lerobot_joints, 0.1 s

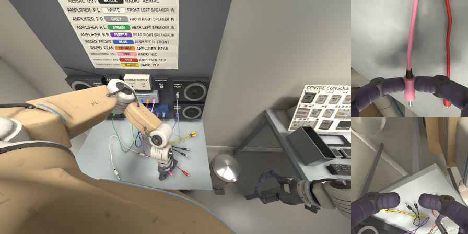R joints 73 59 -99 121 -48 -12 -22, 315 -218 170, 12 42 -90, -96 27 0, 20, tips 0 -19 130, 0 18 131. L joints 68 18 -123 104 -48 -27 -27, 229 138 33, -3 -12 -99, 96 -28 0, 7, tips 0 12 129, 0 -11 128. Torso joints 589. Base. Head 26 50. Camera 86 32 713, 57 28 -77, 43 -90 0
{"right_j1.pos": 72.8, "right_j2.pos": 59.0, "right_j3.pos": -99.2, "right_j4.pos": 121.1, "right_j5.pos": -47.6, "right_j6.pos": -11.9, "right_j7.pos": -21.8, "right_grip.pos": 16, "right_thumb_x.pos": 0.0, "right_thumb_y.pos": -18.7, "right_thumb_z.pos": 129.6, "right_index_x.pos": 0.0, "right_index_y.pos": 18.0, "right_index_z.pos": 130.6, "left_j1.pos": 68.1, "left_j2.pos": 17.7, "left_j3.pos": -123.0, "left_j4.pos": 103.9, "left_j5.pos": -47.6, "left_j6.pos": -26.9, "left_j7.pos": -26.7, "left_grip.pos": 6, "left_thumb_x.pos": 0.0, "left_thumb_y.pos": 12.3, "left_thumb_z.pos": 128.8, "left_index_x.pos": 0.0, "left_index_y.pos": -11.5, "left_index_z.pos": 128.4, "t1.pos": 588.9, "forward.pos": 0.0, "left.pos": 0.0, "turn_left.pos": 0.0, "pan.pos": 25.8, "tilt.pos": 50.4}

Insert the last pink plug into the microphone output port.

{"right_j1.pos": 72.8, "right_j2.pos": 59.0, "right_j3.pos": -99.2, "right_j4.pos": 121.1, "right_j5.pos": -47.6, "right_j6.pos": -11.9, "right_j7.pos": -21.8, "right_grip.pos": 16, "right_thumb_x.pos": 0.0, "right_thumb_y.pos": -18.9, "right_thumb_z.pos": 129.7, "right_index_x.pos": 0.0, "right_index_y.pos": 18.2, "right_index_z.pos": 130.7, "left_j1.pos": 69.6, "left_j2.pos": 17.3, "left_j3.pos": -121.9, "left_j4.pos": 106.3, "left_j5.pos": -50.8, "left_j6.pos": -27.3, "left_j7.pos": -21.9, "left_grip.pos": 0, "left_thumb_x.pos": 0.0, "left_thumb_y.pos": 6.6, "left_thumb_z.pos": 125.6, "left_index_x.pos": 0.0, "left_index_y.pos": -3.4, "left_index_z.pos": 124.3, "t1.pos": 588.9, "forward.pos": 0.0, "left.pos": 0.0, "turn_left.pos": 0.0, "pan.pos": 25.7, "tilt.pos": 50.4}
